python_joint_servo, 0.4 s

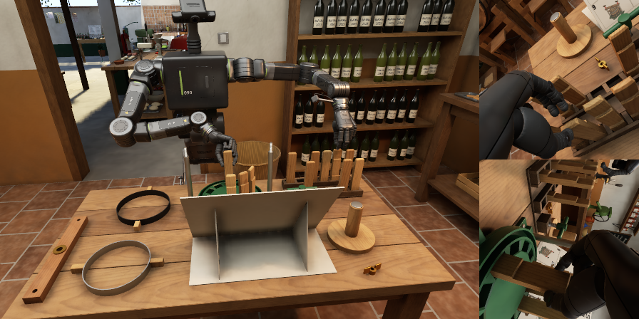R joints 57 16 -90 116 -1 -62 1, 407 121 149, 82 2 -57, -1 100 2, 16, tips 15 25 124, 15 66 125, 7 45 63, -10 44 56, -22 42 51. L joints 117 103 -118 98 86 -51 -4, 378 570 190, -1 0 -100, -100 0 1, 24, tips 15 -27 124, 24 -66 125, 6 -67 125, -10 -40 66, -21 -39 60. Torso joints 296. Base. Camera 1398 84 664, -89 7 -45, 9 100 -2
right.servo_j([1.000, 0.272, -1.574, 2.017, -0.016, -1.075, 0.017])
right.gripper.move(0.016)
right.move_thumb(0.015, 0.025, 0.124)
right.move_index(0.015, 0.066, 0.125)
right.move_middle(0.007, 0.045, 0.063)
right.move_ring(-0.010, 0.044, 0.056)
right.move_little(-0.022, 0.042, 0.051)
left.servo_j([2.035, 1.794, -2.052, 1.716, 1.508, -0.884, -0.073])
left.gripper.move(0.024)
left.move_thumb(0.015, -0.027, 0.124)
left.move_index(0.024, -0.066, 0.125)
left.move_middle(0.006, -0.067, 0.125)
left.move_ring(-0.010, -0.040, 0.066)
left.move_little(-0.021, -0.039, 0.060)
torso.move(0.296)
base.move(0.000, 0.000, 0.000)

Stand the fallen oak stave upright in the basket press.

right.servo_j([0.999, 0.261, -1.602, 1.988, -0.033, -1.066, 0.030])
right.gripper.move(0.000)
right.move_thumb(0.018, 0.046, 0.118)
right.move_index(0.018, 0.046, 0.119)
right.move_ring(-0.010, 0.044, 0.055)
right.move_little(-0.022, 0.041, 0.051)
left.servo_j([2.033, 1.792, -2.056, 1.715, 1.508, -0.879, -0.072])
torso.move(0.297)
